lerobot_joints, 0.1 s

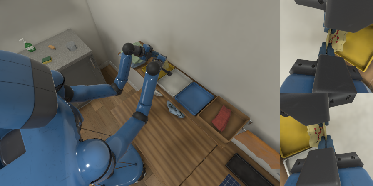R joints -24 50 98 4 -88 -78, 709 79 472, 76 41 -50, 55 1 84, 7. L joints -2 46 110 13 -99 -87, 709 142 472, 81 -26 -53, -55 0 -83, 7. Torso joints 659. Base. Camera 205 -392 1138, 28 47 -84, 78 -62 -9
{"right_j1.pos": -23.9, "right_j2.pos": 49.7, "right_j3.pos": 98.0, "right_j4.pos": 3.7, "right_j5.pos": -87.9, "right_j6.pos": -77.5, "right_grip.pos": 8, "left_j1.pos": -2.1, "left_j2.pos": 45.9, "left_j3.pos": 110.0, "left_j4.pos": 13.2, "left_j5.pos": -98.9, "left_j6.pos": -86.8, "left_grip.pos": 8, "t1.pos": 658.5, "forward.pos": 0.0, "left.pos": 0.0, "turn_left.pos": 0.0}

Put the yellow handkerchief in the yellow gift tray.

{"right_j1.pos": -23.4, "right_j2.pos": 51.8, "right_j3.pos": 90.8, "right_j4.pos": 4.6, "right_j5.pos": -83.6, "right_j6.pos": -77.6, "right_grip.pos": 6, "left_j1.pos": -1.0, "left_j2.pos": 47.2, "left_j3.pos": 104.1, "left_j4.pos": 13.9, "left_j5.pos": -95.0, "left_j6.pos": -88.0, "left_grip.pos": 9, "t1.pos": 658.5, "forward.pos": 0.0, "left.pos": -0.1, "turn_left.pos": 0.0}
